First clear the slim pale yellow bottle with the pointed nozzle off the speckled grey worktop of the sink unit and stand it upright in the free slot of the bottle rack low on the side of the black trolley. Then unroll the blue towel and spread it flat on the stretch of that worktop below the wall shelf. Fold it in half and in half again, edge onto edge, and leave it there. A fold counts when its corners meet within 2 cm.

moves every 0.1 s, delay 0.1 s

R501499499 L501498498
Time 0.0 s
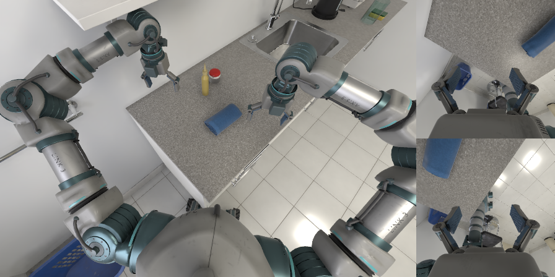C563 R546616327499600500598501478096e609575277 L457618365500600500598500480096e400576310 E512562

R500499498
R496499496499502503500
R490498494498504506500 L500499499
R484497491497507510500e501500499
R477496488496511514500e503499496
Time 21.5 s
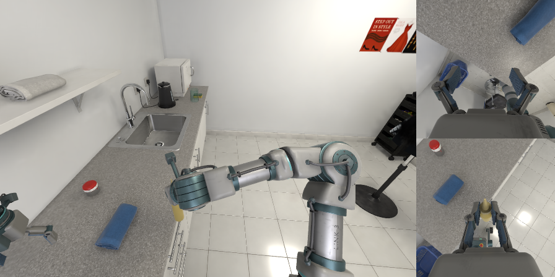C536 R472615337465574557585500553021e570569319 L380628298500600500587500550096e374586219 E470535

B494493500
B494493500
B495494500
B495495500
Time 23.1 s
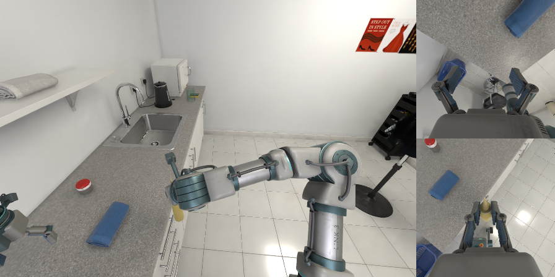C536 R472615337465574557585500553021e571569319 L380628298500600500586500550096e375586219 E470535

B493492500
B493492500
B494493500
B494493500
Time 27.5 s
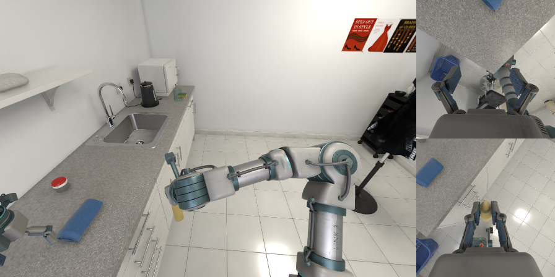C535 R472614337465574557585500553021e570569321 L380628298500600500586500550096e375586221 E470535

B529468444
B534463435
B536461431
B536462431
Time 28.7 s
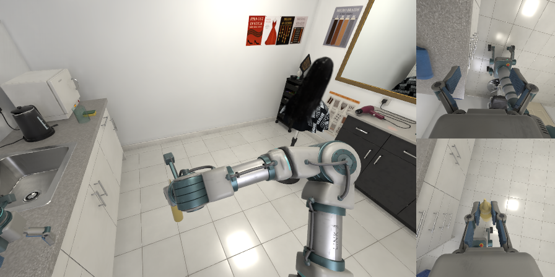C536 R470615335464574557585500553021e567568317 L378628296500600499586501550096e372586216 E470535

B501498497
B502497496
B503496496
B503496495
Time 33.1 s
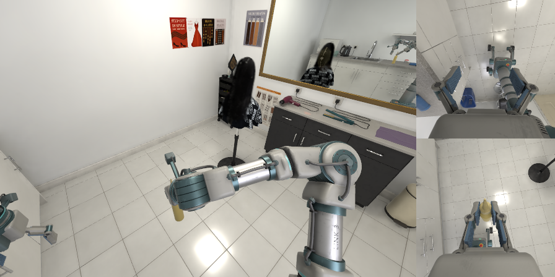C536 R471615337465574557585500553021e570568319 L380628298500600500586500550096e374586219 E470535

B503497495
B502498495
B502498496
B502498497
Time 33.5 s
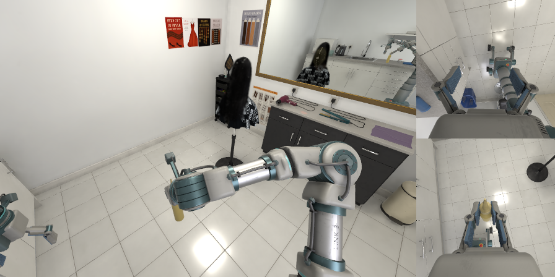C536 R471615337465574557585500553021e570568319 L380628298500600500586500550096e374586219 E470535

B501499498
hold
B501499497
B507493487
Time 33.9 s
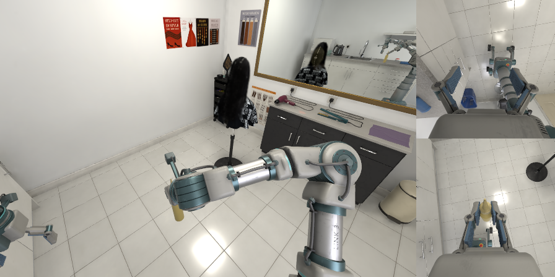C536 R471615337465574557585500553021e570568319 L380628298500600499586500550096e374586219 E470535

B516484470
B523477457
B524475455
B519480465
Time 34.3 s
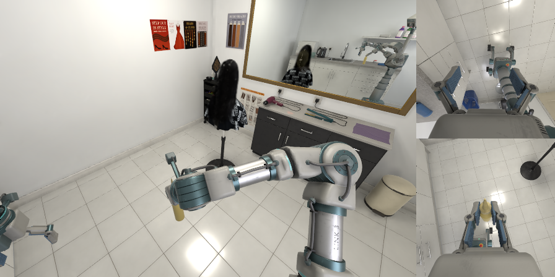C535 R473614338465574558585499553021e574569322 L381628299501600500586499550096e378586223 E470535

B510489481
hold
hold
hold
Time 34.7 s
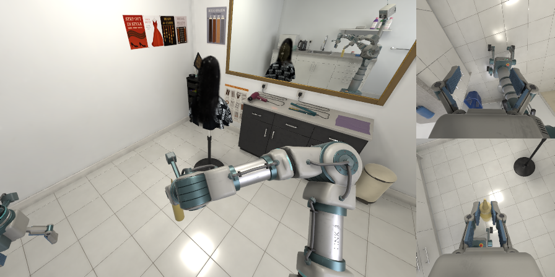C536 R470615335464574556585501553021e566568316 L379627296499600499587501550096e370585216 E470535

hold
hold
hold
hold
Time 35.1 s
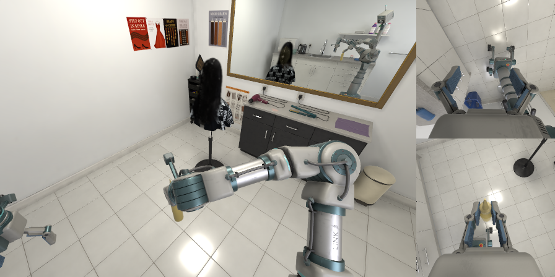C535 R471615336465574557585499553021e571568319 L380628298501600500586499550096e375586219 E470535

hold
hold
hold
hold
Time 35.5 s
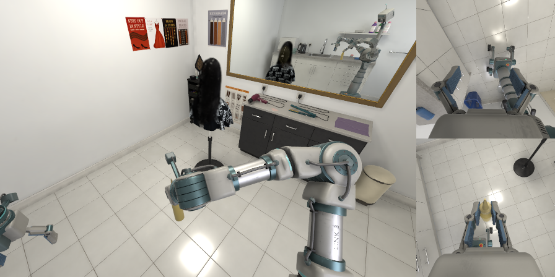C536 R471615337465574557585500553021e570569319 L380628298500600500587500550096e374586219 E470535

hold
R504521498
R506543498
R507553499e495517515
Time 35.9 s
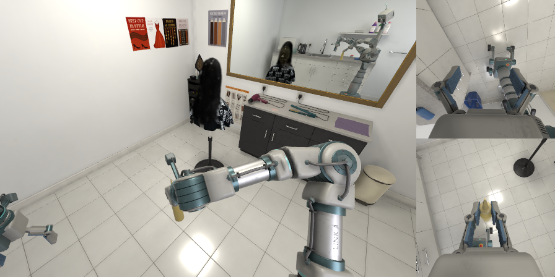C536 R472618337465574557585500553021e570570320 L380628298500600500586500550096e374586219 E470535

R508552499e494516514
R508552497e492519516
R508552497e489522518
R508552497499500500500e488524518
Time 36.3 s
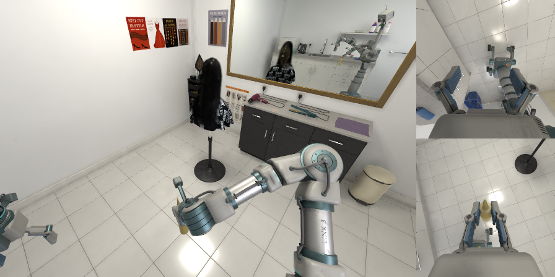C536 R475641336465574557585500553021e567577326 L380628298500600500586500550096e374586219 E470535

R508552497e487527518
R507552498e486530518
R507551498e488539519
R508551498e493550519
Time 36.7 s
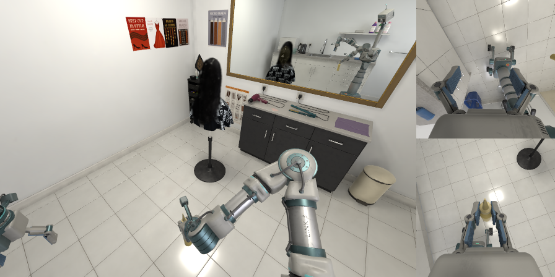C536 R477665336465574557585500552021e562588334 L380628298500600500586500550096e374586219 E470535

R508550498e499557517
R507551498e503560513 Le500501503
R508551499e504555508
R508551499e504553503
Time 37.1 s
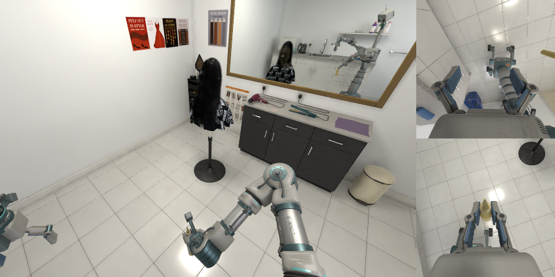C536 R480685335465574557585500553021e560612341 L380628298500600500586500550096e374586219 E470535

R507551498e505550500
R507551499e506549496
R508548499e507544494
R505529499
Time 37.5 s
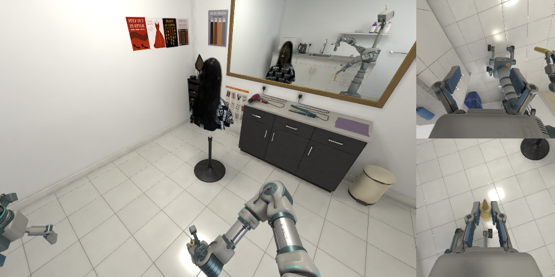C536 R483711335465574557585500552021e562634341 L380628298500600500586500550096e374586219 E470535

R502508499
hold
hold
hold
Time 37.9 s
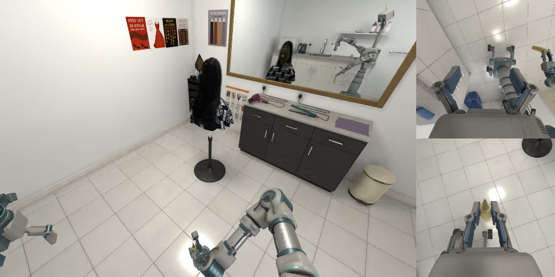C536 R484719335465574557585500553021e563640340 L380628298500600500586500550096e374586219 E470535

hold
R500499501
hold
hold
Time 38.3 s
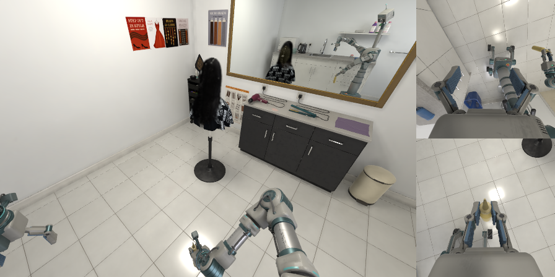C536 R484719335465574557585500553021e563640340 L380628298500600500586500550096e374586219 E470535

hold
Re505508497
R500498500e517521492
Re522531487
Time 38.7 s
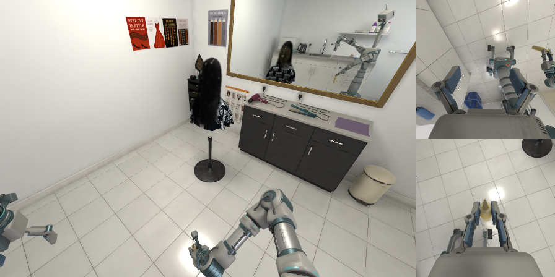C536 R483719335465574557585500553021e564642340 L380628298500600500586500550096e374586219 E470535

Re523534484
R501498500501500501500e520533482
R501498500e518532481
Re515531480
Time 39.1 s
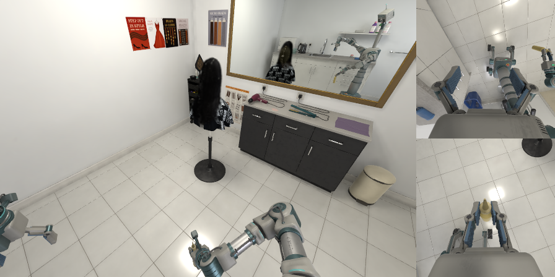C536 R483719335465575556585500553021e573655334 L380628298500600500586500550096e374586219 E470535

Re513531479
R501498500501500500500e511530477
R501498500e509530475
Re507530474
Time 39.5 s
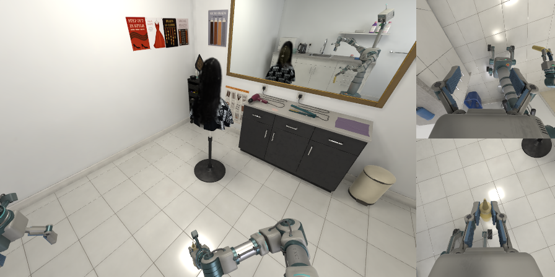C536 R483719335465575556585500553021e580668324 L380628298500600500586500550096e374586219 E470535

Re505531472
Re503531470
Re500531468
Re498531465
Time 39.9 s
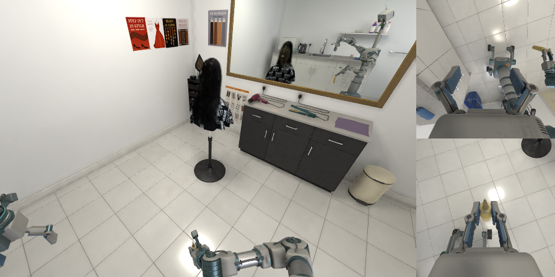C536 R483719335465575556585500553021e582681312 L380628298500600500586500550096e374586219 E470535

R500498500e495531462
R500497500e491529460
R500498499502501500500e488529457
R501498499e484527455
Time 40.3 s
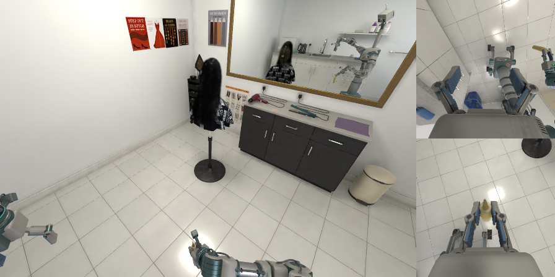C536 R483719335465575556585501553021e581694296 L380628298500600500586500550096e374586219 E470535

Re479526453
R500498500e474523452
R500498500e469520451
Re466515452
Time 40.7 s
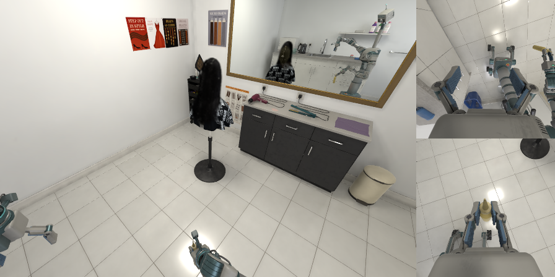C536 R483719336465574557585500553021e573705276 L380628298500600500586500550096e374586219 E470535

R501498499e473509466
Re486503485
hold
R500498500500500500500
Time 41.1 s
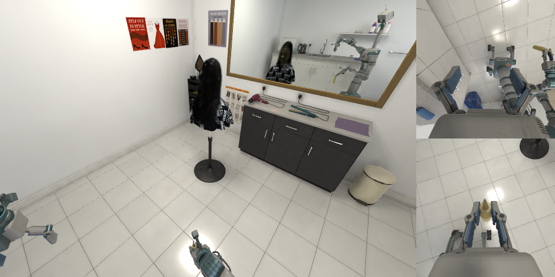C535 R484719336465574557585500553021e564709262 L380628298500600500586500550096e374586219 E470535

hold
hold
L503499500
L505501501500499498500
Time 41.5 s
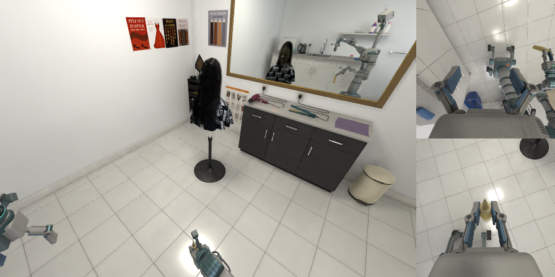C536 R483719336465574557585500552021e563709262 L380628298500600500586500550096e374586219 E470535

L508504504501497496500
L511507506502495494500
L515510507502493492500
L519513509501491490500
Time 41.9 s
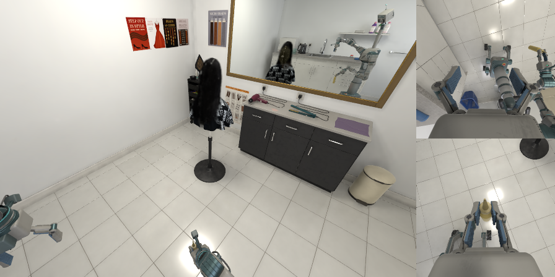C536 R483719336465574557585500553021e563709262 L382630299504600500585496553096e374587220 E470535

L522515511501489488500e495517508
L525516512501487486500e494519507
L528516512500485483500e493523506
L531515513499483481500e494523508
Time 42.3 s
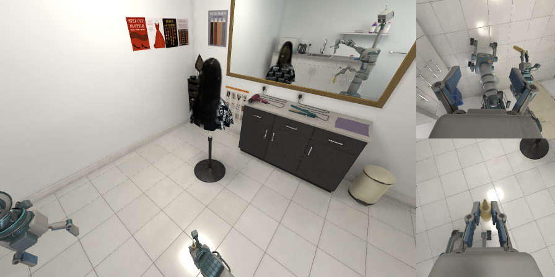C536 R483719336465574557585500553021e563709262 L391637304522597504572480566096e372593223 E470535

L533516513497481478500e494526508
L535514514495479476500e494529507
L535513514493477473500e494532506
L534510514490474471500e494534504
